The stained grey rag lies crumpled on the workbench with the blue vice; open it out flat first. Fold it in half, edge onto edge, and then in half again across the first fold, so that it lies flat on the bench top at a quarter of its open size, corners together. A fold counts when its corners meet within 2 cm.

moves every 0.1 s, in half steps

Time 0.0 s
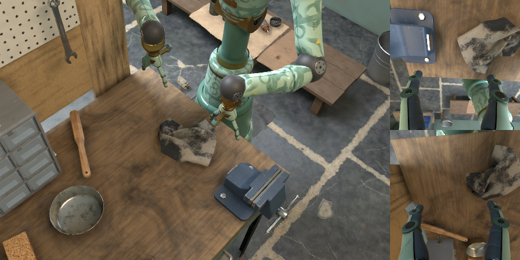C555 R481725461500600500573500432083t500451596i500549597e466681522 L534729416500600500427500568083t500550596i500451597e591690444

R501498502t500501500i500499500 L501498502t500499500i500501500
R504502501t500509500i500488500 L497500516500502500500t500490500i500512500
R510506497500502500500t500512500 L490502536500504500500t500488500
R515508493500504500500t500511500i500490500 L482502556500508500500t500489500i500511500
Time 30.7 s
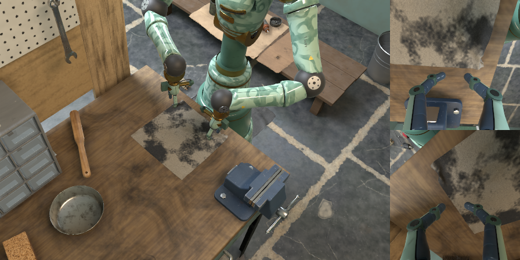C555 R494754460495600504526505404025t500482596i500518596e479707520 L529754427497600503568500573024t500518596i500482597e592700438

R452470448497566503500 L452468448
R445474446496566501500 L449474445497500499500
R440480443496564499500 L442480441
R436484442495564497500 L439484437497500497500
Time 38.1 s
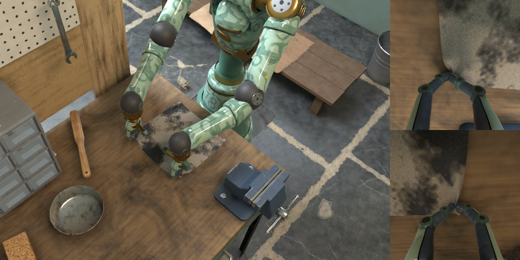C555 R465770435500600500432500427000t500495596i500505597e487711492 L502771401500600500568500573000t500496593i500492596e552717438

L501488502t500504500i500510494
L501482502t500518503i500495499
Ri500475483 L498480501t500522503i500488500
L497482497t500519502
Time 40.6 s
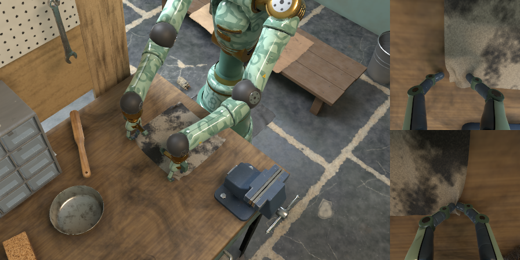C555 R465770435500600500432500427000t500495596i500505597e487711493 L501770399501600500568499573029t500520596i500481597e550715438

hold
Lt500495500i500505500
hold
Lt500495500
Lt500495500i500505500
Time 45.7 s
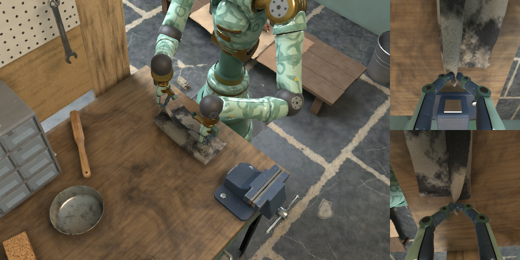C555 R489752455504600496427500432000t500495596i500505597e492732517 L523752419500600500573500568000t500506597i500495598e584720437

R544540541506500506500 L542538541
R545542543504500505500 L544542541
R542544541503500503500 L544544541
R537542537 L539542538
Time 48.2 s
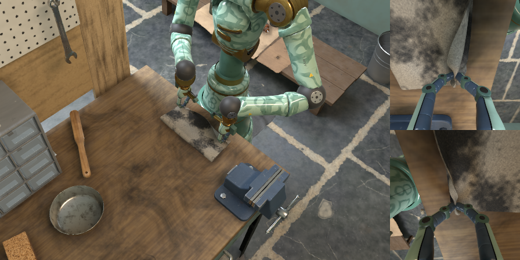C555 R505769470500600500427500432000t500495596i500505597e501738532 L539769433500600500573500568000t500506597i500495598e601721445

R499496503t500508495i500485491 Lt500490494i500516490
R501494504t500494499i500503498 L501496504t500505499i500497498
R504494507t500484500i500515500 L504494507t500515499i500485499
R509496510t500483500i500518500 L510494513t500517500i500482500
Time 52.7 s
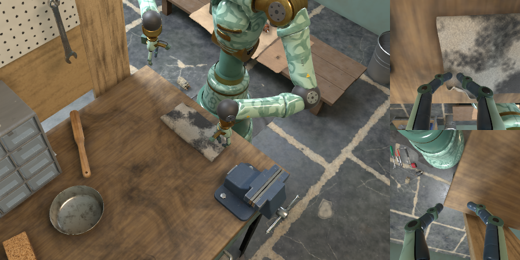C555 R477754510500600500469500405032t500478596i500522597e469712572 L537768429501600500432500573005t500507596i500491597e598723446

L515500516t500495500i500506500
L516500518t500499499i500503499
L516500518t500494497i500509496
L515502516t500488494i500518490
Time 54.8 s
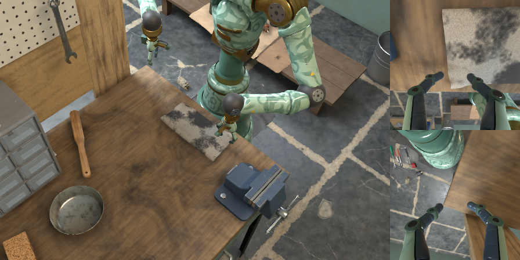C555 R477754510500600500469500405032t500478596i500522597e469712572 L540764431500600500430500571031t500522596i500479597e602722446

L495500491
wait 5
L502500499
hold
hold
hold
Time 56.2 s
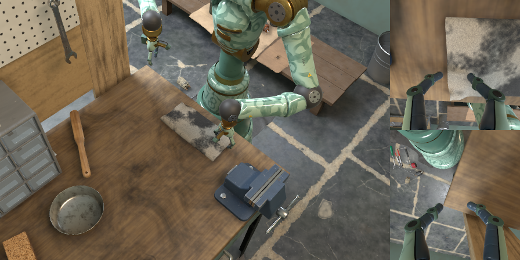C555 R477754510500600500469500405032t500478596i500522597e469712572 L539768429501600500425501566032t500522597i500479597e599723446

L499516498
L500512500
L501506502
hold
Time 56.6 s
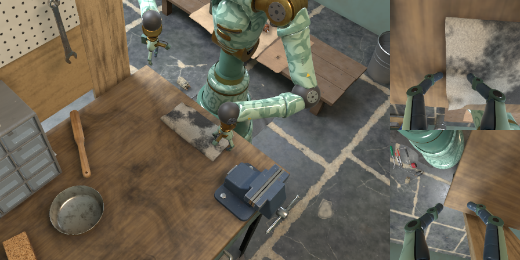C555 R477754510500600500469500405032t500478596i500522597e469712572 L538770429500600500424500565031t500521596i500479597e598724447

hold
R502498499 Lt500496500i500505500
hold
Li500505500
Lt500496500i500505500
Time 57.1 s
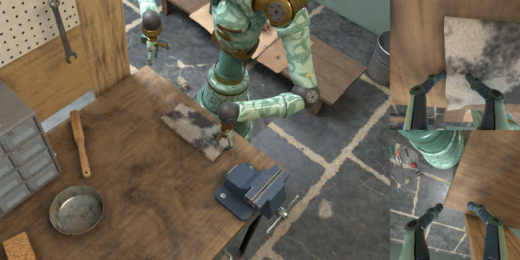C555 R477754510500600500469500405032t500478596i500522597e469712572 L538770429500600500424500565025t500519596i500483597e598724447

Li500505500
Lt500501501i500505500
Li500505500
Li500505500
Lt500501500i500506500
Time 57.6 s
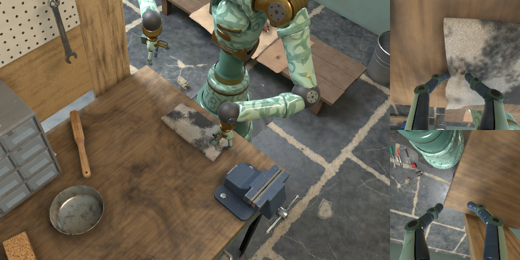C555 R477754510500600500469500405032t500478596i500522597e469712572 L538770429500600500424500565020t500519596i500488597e598724447

Li500506500
Li500506499
Li500506499
Li500506499
Lt500501501i500505500
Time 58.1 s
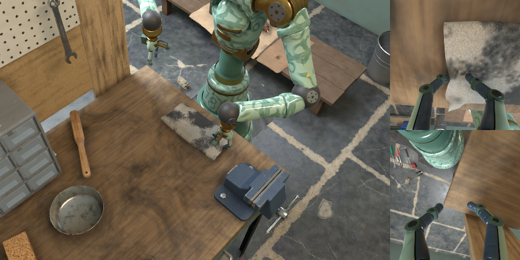C555 R477754510500600500469500405032t500478596i500522597e469712572 L538770429500600500424500565015t500519596i500494597e598724447

Li500505500
Li500505500
Li500505500
Lt500498500i500504498
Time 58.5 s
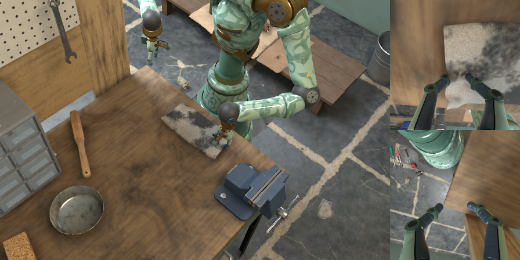C555 R477754510500600500469500405032t500478596i500522597e469712572 L538770429500600500424500565009t500519596i500499597e598724447

Lt500490498i500512493
Lt500484495i500519486
Lt500483494i500519485
Li500517487
hold
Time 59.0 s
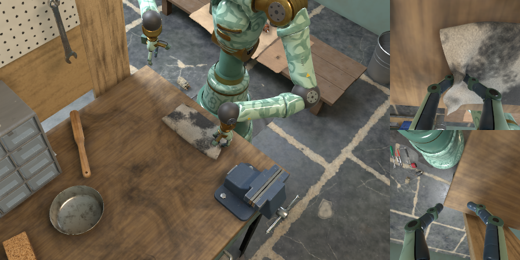C555 R477754510500600500469500405032t500478596i500522597e469712572 L538771429500600500424500565000t500514595i500505594e598724447

hold
L501488504
L498472507t500486494
L489456512496500495500
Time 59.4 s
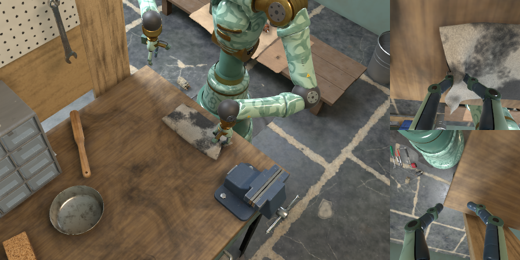C555 R477754510500600500469500405032t500478596i500522597e469712572 L537767430501600500424501564000t500514595i500506594e598724447

L481446519493500490500
L471440528491500484500e452504479
L461442535490500480500e434496468
L450450543488500476500e418474446
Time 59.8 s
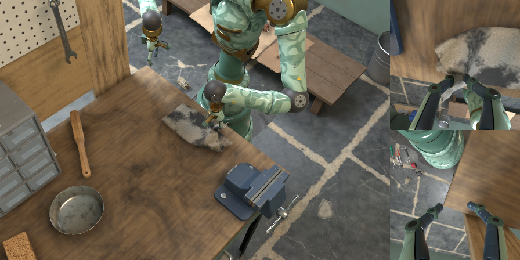C555 R477754510500600500469500405032t500478596i500522597e469712572 L532756435511599494424513564000t500514595i500506594e589724442

L448462548488498476500e408444426
L456472541489498478500e412436431
L468480531492498481500t500485494e423446455
L483488520e454468479
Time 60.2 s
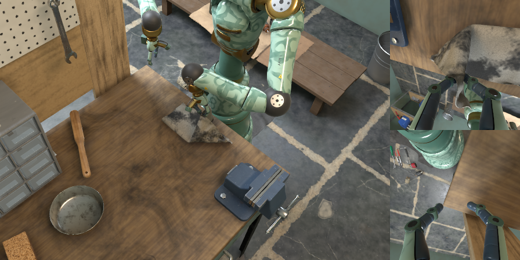C555 R476754510500600500469500405032t500478596i500522597e469712572 L521749444528595486427531561000t500514595i500506594e570713430

L496494508
L503498501500500500500i500517487
hold
hold
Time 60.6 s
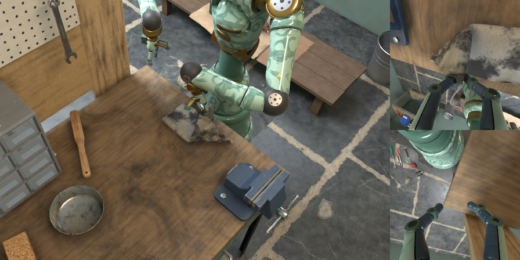C555 R477754510500600500469500405032t500478596i500522597e469712572 L521749444529595485428531561000t500514596i500506594e568711429

L501500502
hold
hold
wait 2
L513508488502502508500
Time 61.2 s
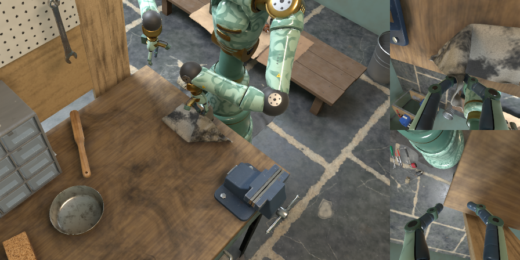C555 R477754510500600500469500405032t500478596i500522597e469712572 L521749444528595486427531562000t500514596i500506594e568711429

L525518473507502515500
L536528462511502522500
L541536456512504526500
L541540452512504524500
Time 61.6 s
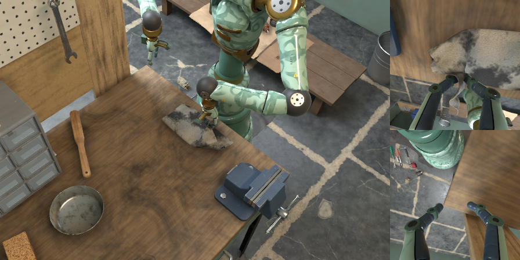C555 R477754510500600500469500405032t500478596i500522597e469712572 L528756435512599493425514565000t500514596i500506594e583709427

L540542454510502520500
L536544460510500518500t500484493
L532544467507500515500
L521538479504500507500
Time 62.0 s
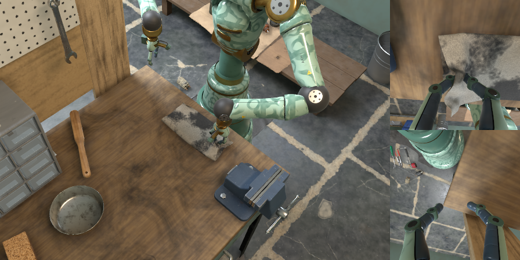C555 R477754510500600500469500405032t500478596i500522597e469712572 L535766427501600500425501566000t500514596i500506594e595706429

L512530490
L506516498
L503504501
hold
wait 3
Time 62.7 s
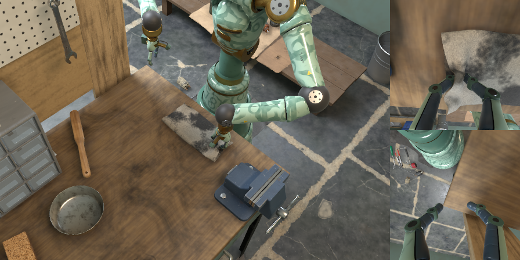C555 R477754510500600500469500405032t500478596i500522597e469712572 L536769426501600500425500566000t500514596i500506594e596707429

L500498500500498500500
L502498499500496500500t500488495i500510492
Lt500498499i500492501
L503498501t500507500i500475503
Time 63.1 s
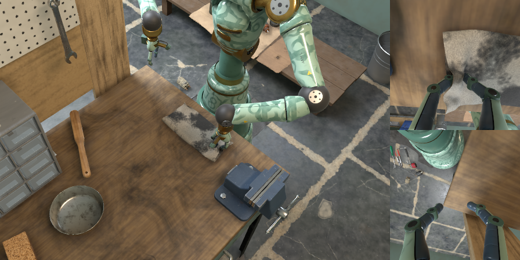C555 R477754510500600500469500405032t500478596i500522597e469712572 L536769426501600500424500565000t500514596i500503594e596707429

L504498501t500509501i500471503
L504498499t500509501i500476502
Li500488500
hold
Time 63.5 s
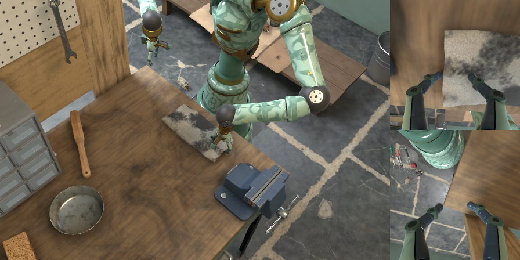C555 R477754510500600500469500405032t500478596i500522597e469712572 L536769425501600500424500565035t500523596i500477597e596706429

hold
L501500502
L501502502
L503506501
L503506501
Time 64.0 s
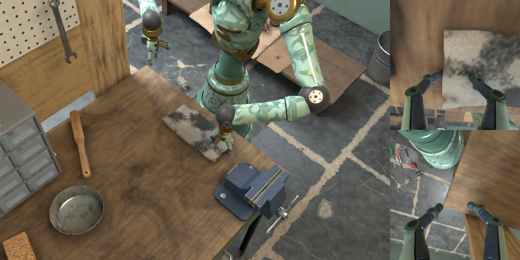C555 R477754510500600500469500405032t500478596i500522597e469712572 L536770425501600500424500565035t500523596i500477597e596707429

L501504502
L501502502
L501502502
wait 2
L503502501t500495500i500505500
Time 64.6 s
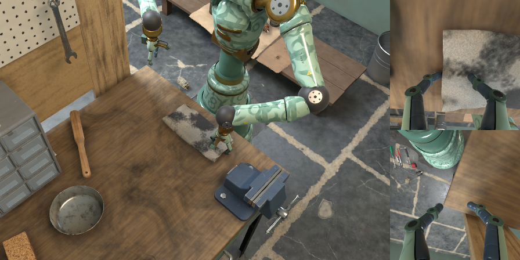C555 R477754510500600500469500405032t500478596i500522597e469712572 L536770425501600500424500565035t500523596i500477597e596707430

hold
Li500505500
Lt500495500i500505500
Li500505500
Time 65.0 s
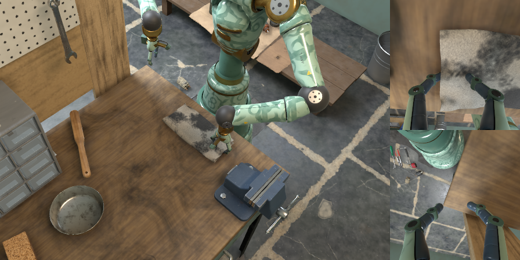C555 R477754510500600500469500405032t500478596i500522597e469712572 L536770426500600501424500565026t500519596i500482597e596707430

Lt500496500i500505500
Lt500496500i500505500
Lt500496500i500505500
Lt500496500i500505500
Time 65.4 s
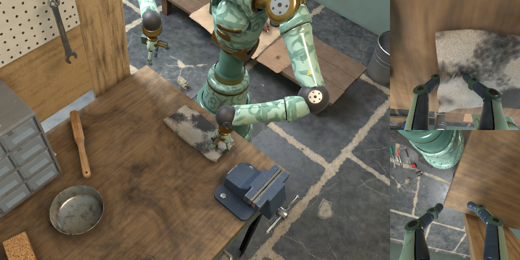C555 R477754510500600500469500405032t500478596i500522597e469712572 L536770426500600500424500565017t500515596i500488597e596707430

Lt500496500i500505500
Lt500496500i500505500
Lt500496500i500505500
Lt500501501i500505500
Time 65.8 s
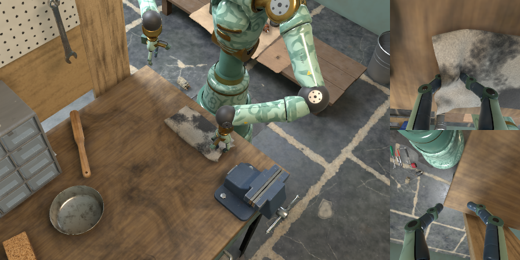C555 R477754510500600500469500405032t500478596i500522597e469712572 L536770426500600500424500565008t500511596i500492597e596707430

Li500506500
Lt500502500i500507499
Li500507499
Li500508499
hold
Lt500491497i500514492
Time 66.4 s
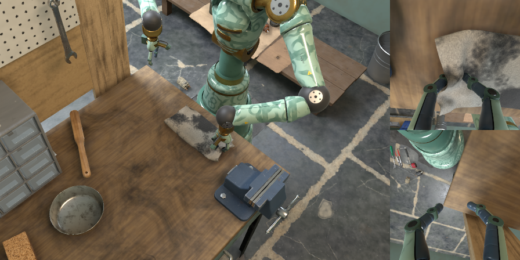C555 R477754510500600500469500405032t500478596i500522597e469712572 L537770425501600500424501564007t500515596i500497598e596707429

Lt500481491i500526480
Lt500475485i500532469
Lt500476486i500529472
Lt500477487i500527474
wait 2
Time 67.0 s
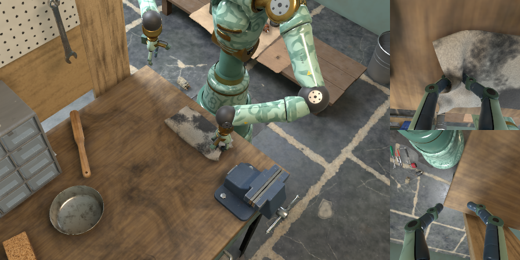C555 R477754510500600500469500405032t500478596i500522597e469712572 L536770425501600500424500565000t500511595i500501595e596707430

L499488504
L496472508498502501500
L489456512497504497500
L483446518493504490500e476490484
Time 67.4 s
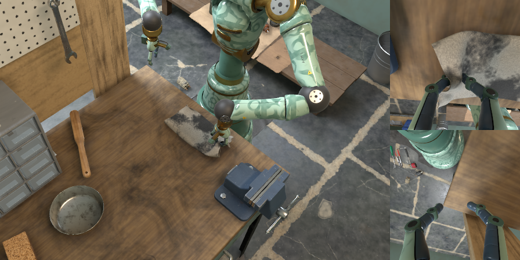C555 R477754510500600500469500405032t500478596i500522597e469712572 L535764427503600499425503566000t500511595i500501595e596706429

L470442526491504484500
L463442535490502480500
L454450541487502477500
L449462545487502477500
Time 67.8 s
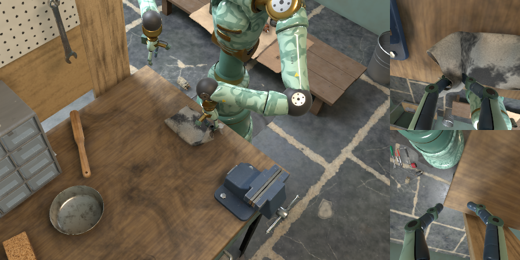C555 R477754510500600500469500405032t500478596i500522597e469712572 L528754433515598491427518566000t500511595i500501595e583707426

L453470544489500478500
L463476537490500482500
L479486521
L494496508499500496500
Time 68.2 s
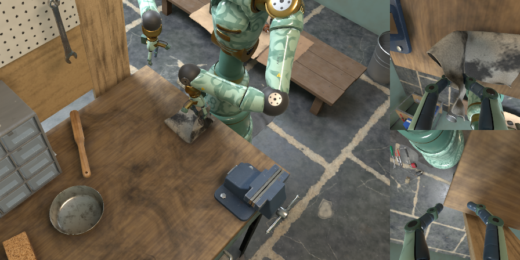C555 R476754510500600500469500405032t500478596i500522597e469712572 L519749441527595484431531565000t500511595i500501595e568710428

hold
hold
hold
hold
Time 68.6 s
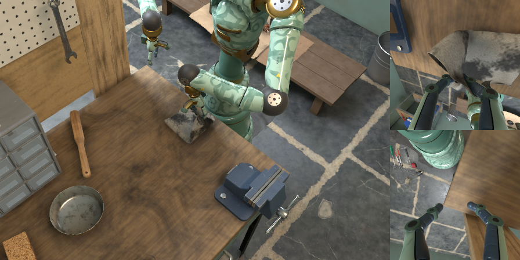C555 R477754510500600500469500405032t500478596i500522597e469712572 L519749441528595484431531565000t500511595i500501595e568711428

hold
hold
hold
hold
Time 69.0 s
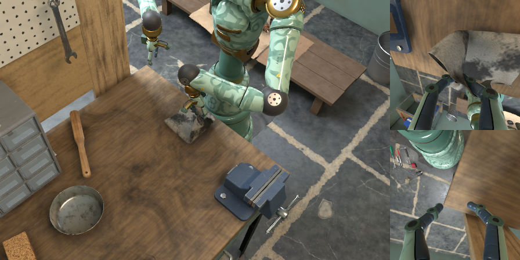C555 R477754510500600500469500405032t500478596i500522597e469712572 L520749441528595484431531565000t500511595i500501595e568711428

hold
hold
hold
hold
hold
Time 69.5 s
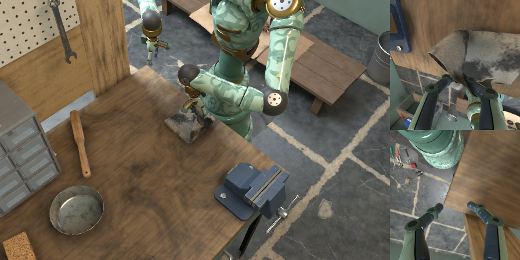C555 R477754510500600500469500405032t500478596i500522597e469712572 L520749441528595484431531565000t500511595i500501595e568711428

hold
hold
hold
L488510514496500495500
L473522529492502488500e445502513
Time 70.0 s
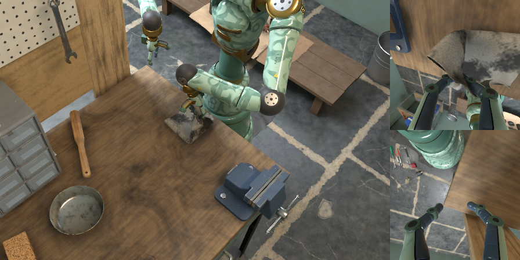C555 R477754510500600500469500405032t500478596i500522597e469712572 L518751443531594483432534565000t500511595i500501595e566711429

L468528537488502483500e429496516
L466530538488502483500e427498523
L466534538491500484500e430504532
L469538535491500486500e438510538
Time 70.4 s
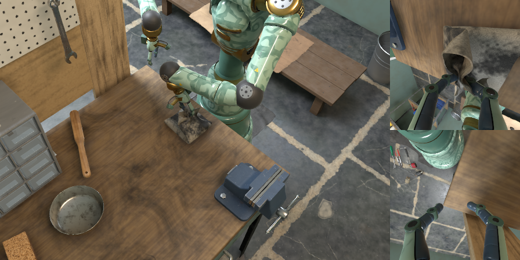C555 R476754510500600500469500405032t500478596i500522597e469712572 L510758451542587475438548562000t500511595i500501596e551711434

L473542529e455514537
L480544523i500528474
L487536519500500500500
L492526513
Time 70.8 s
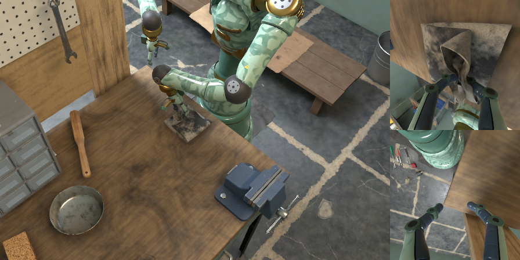C555 R477754510500600500469500405032t500478596i500522597e469712572 L506766455544586473439550561000t500511595i500501596e544714441

L495514506
hold
hold
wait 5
L504498499t500480489i500525478
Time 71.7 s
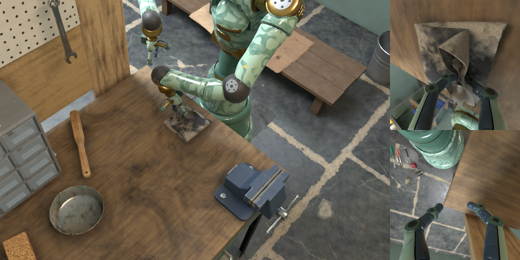C555 R476754510500600500469500405032t500478596i500522597e469712572 L505768456544586474439550561000t500511595i500501596e543715443

L504496499t500490495i500510491
L501494502503500503500t500503500i500489500
L499494504506500506500t500508501i500482501
L494496508512500511500t500510502i500480502
